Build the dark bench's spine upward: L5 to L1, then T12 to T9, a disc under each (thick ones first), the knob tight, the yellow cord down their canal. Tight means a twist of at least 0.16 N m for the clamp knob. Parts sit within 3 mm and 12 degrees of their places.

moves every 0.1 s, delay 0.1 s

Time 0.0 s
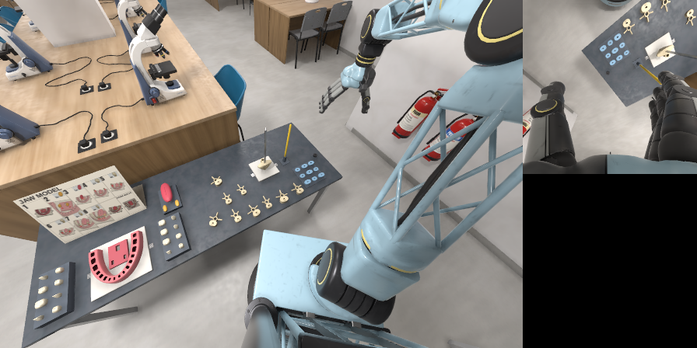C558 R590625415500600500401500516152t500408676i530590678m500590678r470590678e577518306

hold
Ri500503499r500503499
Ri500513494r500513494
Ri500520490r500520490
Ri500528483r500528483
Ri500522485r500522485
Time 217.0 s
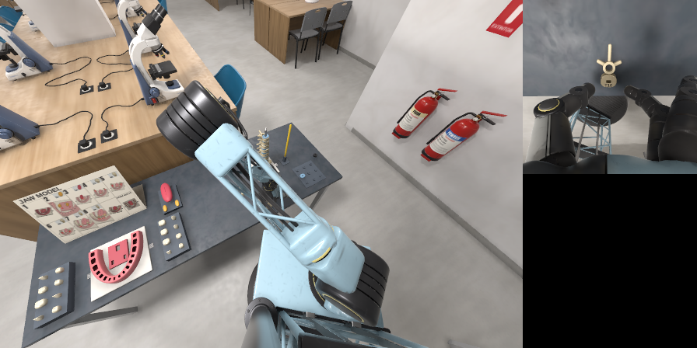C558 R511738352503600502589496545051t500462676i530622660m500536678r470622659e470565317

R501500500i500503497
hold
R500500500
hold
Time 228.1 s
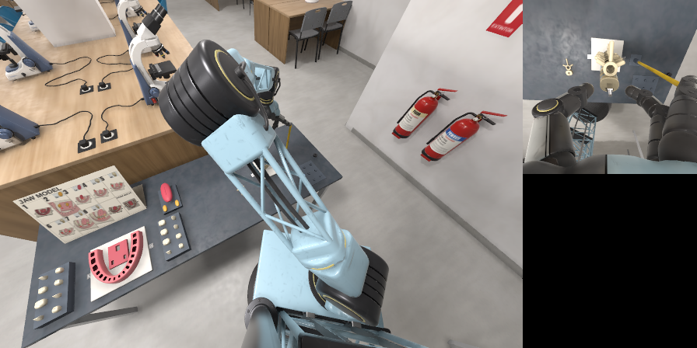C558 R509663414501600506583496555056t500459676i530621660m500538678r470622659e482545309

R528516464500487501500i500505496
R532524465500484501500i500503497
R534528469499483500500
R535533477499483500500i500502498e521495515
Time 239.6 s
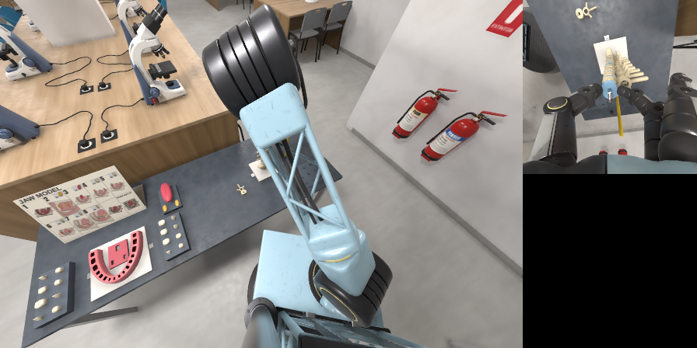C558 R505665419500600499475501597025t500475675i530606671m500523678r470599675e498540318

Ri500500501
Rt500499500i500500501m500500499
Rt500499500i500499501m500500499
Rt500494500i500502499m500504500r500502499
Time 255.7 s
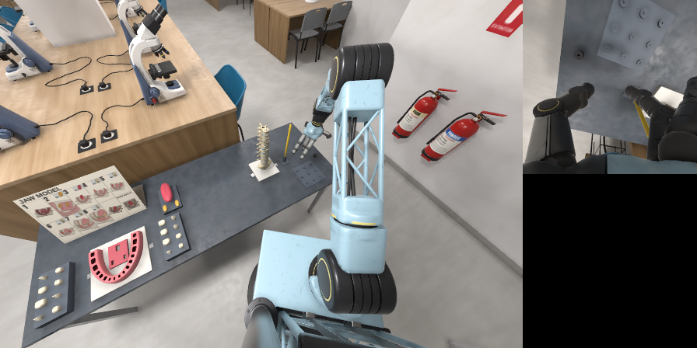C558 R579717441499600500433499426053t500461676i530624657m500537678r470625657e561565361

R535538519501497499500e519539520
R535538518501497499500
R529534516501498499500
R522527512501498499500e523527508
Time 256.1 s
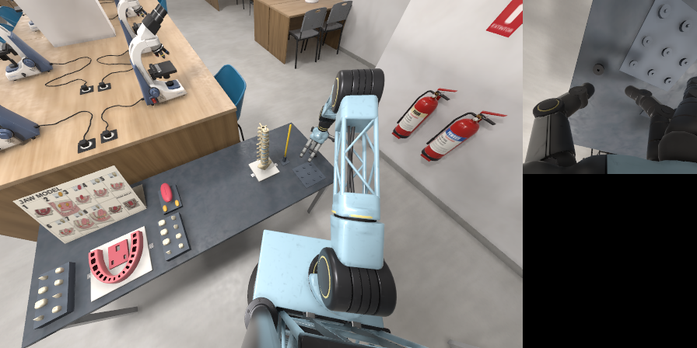C558 R594735449500600500436500423053t500461676i530624657m500537678r470625657e569583369

R513517507e519517504
R508511503
hold
hold
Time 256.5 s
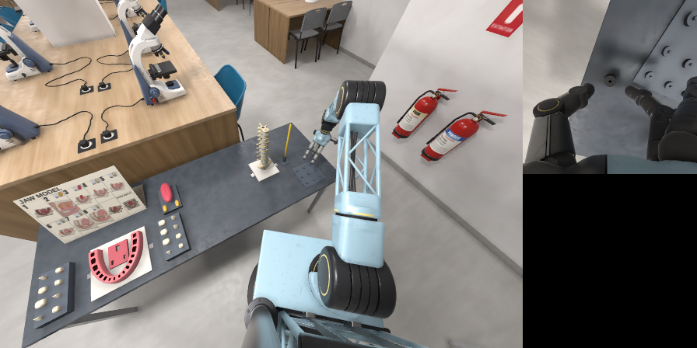C558 R597739450500600500437500422053t500461676i530624657m500537678r470625657e575589370

hold
hold
hold
R500508500t500503500m500497500
R499516499t500505500m500496500
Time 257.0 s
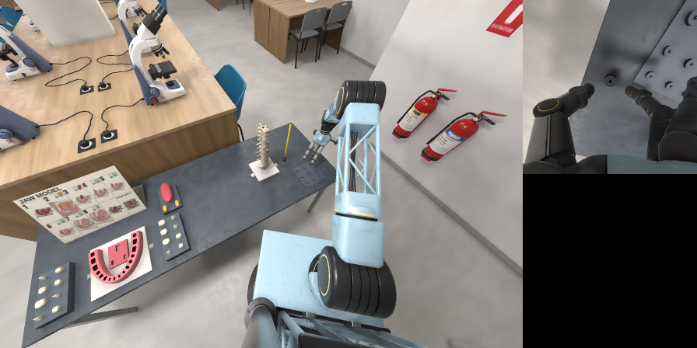C558 R597739451500600501437501422053t500461676i530624657m500537678r470625657e575589371

R499521499m500495500
R499519501t500501500m500498500r500499501
R500515500t500505499i500497503m500491498r500496503
R500510500t500500501i500501500m500500501r500500501
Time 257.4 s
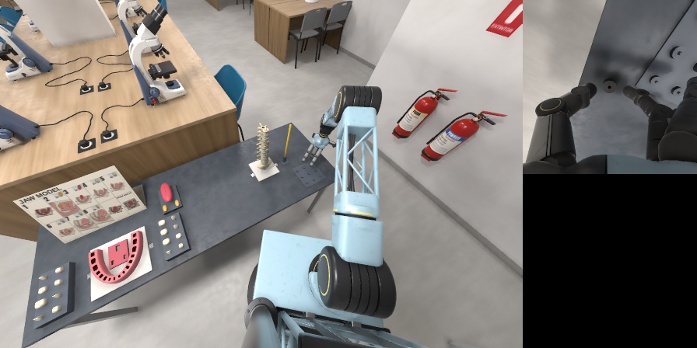C558 R597747450500600500437500422045t500465676i530624657m500533678r470625657e576595373

Rt500505499i500498502m500493499r500498502
Rt500500501i500501499m500503501r500502498
hold
Rm500503501
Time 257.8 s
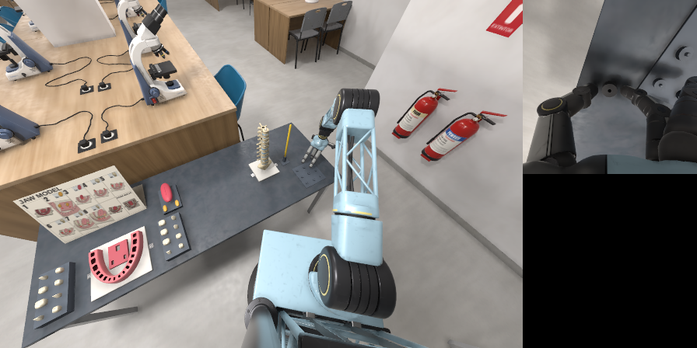C558 R597749450500600501437501422040t500467676i530623658m500530678r470623658e576596373

Ri500502498
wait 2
R501500500t500504500i500502498m500496500
Rt500508500m500493500
R501500500t500511500m500490500
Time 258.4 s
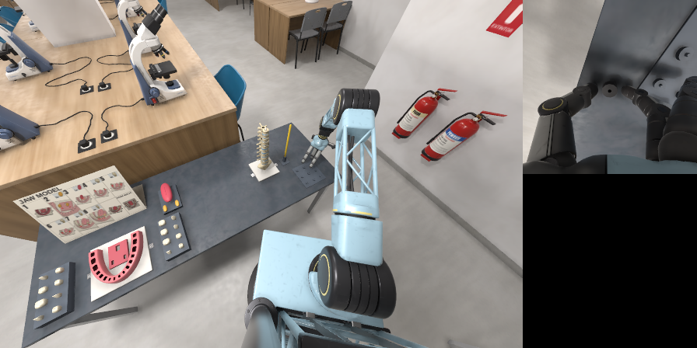C558 R597749450500600501437501422036t500469676i530622659m500528678r470624657e576596373

Rt500511500m500489500
Rt500505498i500502498m500494498r500499501
R500499500t500508497i500499501m500487495r500497503
R500496500t500512495i500495504m500480492r500494505
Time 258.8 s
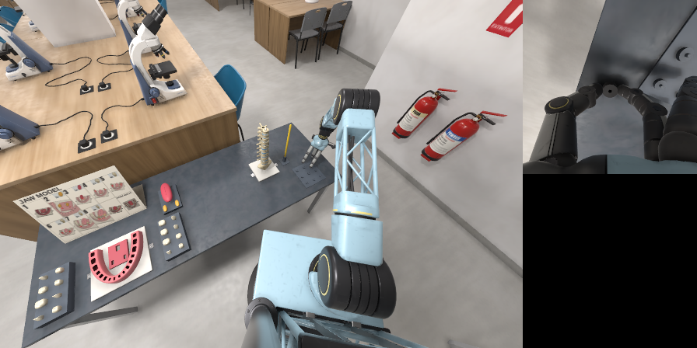C558 R597749450500600501437501422023t500476676i530621660m500522678r470623658e576596373

R501492500t500513495i500492506m500480492r500492506
R501484500t500513495i500491507m500480492r500492506
R501477500i500492506r500492506
R500473500i500492505r500492505
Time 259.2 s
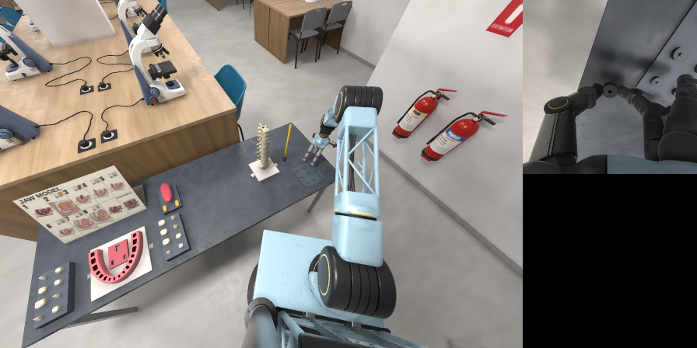C558 R598743451500600501437501422021t500477675i530612667m500521678r470614665e576591371

R500475499r500492505e495483495
R500481500i500495503r500492505
R499489500i500493504r500493504
R500495500i500493504r500493504
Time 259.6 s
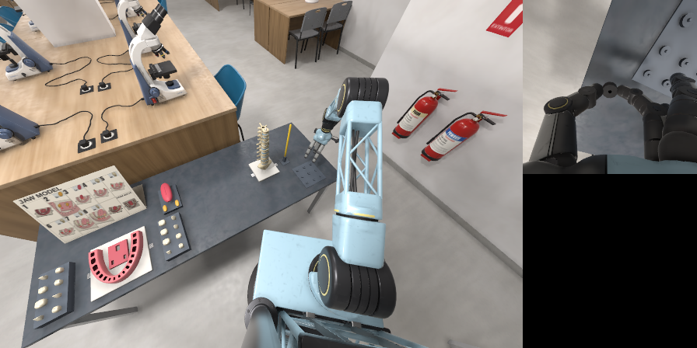C558 R598734450500600501437501422021t500477675i530605672m500521678r470605671e575585369

Ri500495502r500493504
Ri500497501r500494503
Ri500497501r500494503
Ri500495502
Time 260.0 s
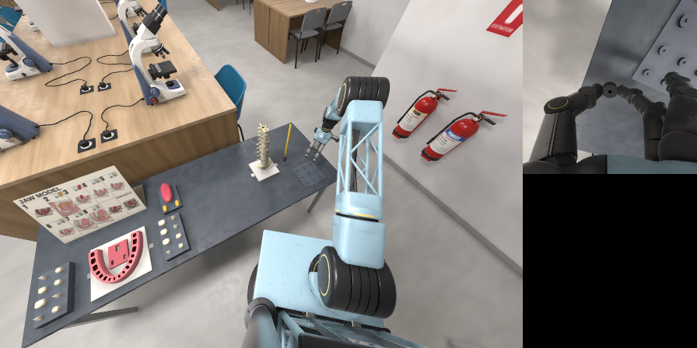C558 R598734450500600501437501422021t500477675i530598675m500521678r470597675e575585369

hold
R499498499
R494491496500499500500
R487481493500497500500
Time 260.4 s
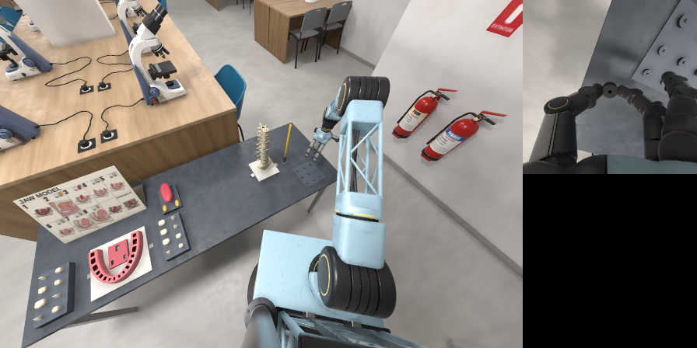C558 R596733449500600501437501422021t500477675i530594676m500521678r470595676e574583368

R481471490500496500500
R478466487500495500500
R476462485500495500500e495462481
R474458484500495500500
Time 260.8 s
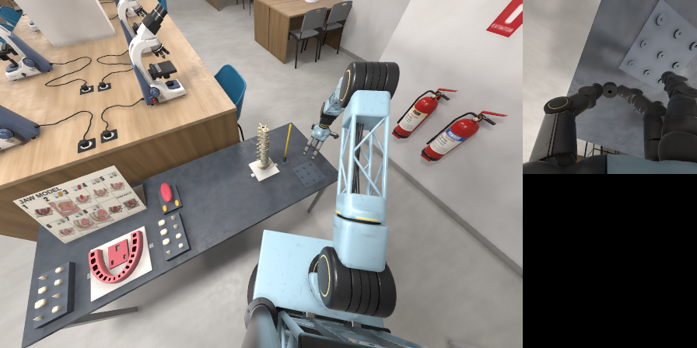C558 R586716443500600502444502417021t500477675i530594676m500521678r470595676e571569362

R473456484499494501500
R471457483499494501500
R471458483499494500500
R472457483499494500500
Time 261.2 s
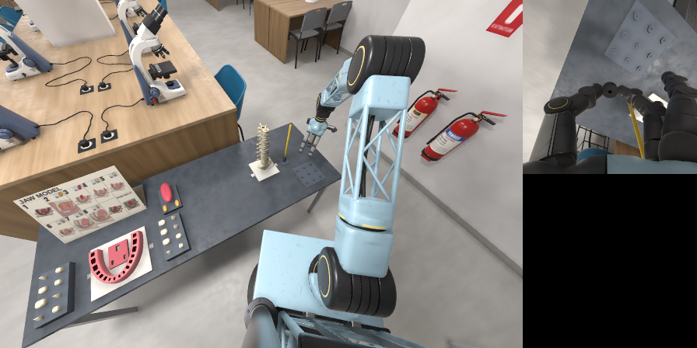C558 R574698436500600502452502412021t500477675i530594676m500521678r470595676e566552351

R472458484499494500500
R471459484499494500500e485472474
R469459485499494501500e484474474
R467459486499493501500
